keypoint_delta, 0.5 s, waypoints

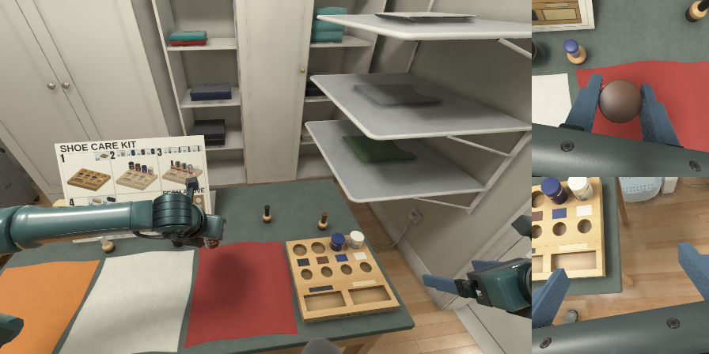R 368 422 237, -15 79 60, 97 0 25, 110. L -140 473 378, 9 86 50, 98 -1 -17, 37. Base. Head 12 38. Camera 1437, 0 62 79, 100 0 0

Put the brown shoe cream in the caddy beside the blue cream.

L682506526531499466556499500 B500500500
